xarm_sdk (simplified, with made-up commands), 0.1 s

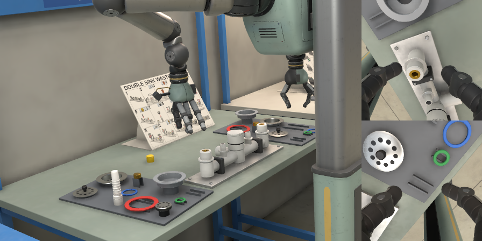R 251 -381 142, 0 0 -100, -80 -60 0, 46, tips 0 -33 145, 23 103 129, 0 31 147, -23 100 132. L 322 234 204, 0 0 -100, 92 -40 0, 45, tips 0 32 145, 23 -103 129, 0 -31 147, -23 -103 129. Base. Camera -762 1426 641, 65 -71 -25, -75 -66 -9
right.set_servo_cartesian([251.4, -381.1, 142.5, -179.8, 0.0, -53.3])
right.set_gripper_position(309)
right.move_thumb(0.0, -32.6, 145.0)
right.move_index(23.0, 102.6, 129.0)
right.move_middle(0.0, 31.0, 146.8)
right.move_ring(-23.0, 99.6, 132.0)
left.set_servo_cartesian([322.5, 234.2, 203.7, 180.0, 0.1, 66.4])
left.set_gripper_position(306)
left.move_thumb(0.0, 32.3, 144.7)
left.move_index(23.0, -102.6, 128.9)
left.move_middle(0.0, -30.8, 146.8)
left.move_ring(-23.0, -102.7, 128.7)
base.move(0.0, 0.0, 0.0)

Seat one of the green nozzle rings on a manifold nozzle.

right.set_servo_cartesian([234.8, -394.0, 112.8, -179.8, -0.1, -45.6])
right.set_gripper_position(308)
right.move_thumb(0.0, -32.7, 145.8)
right.move_index(23.0, 102.4, 129.2)
right.move_middle(0.0, 30.8, 147.0)
right.move_ring(-23.0, 102.6, 128.8)
left.set_servo_cartesian([311.6, 264.2, 186.7, 180.0, 0.0, 84.9])
left.set_gripper_position(309)
left.move_thumb(0.0, 32.5, 145.1)
left.move_index(23.0, -102.7, 128.8)
left.move_middle(0.0, -31.2, 146.9)
left.move_ring(-23.0, -102.9, 128.5)
base.move(-0.1, 0.0, 0.0)
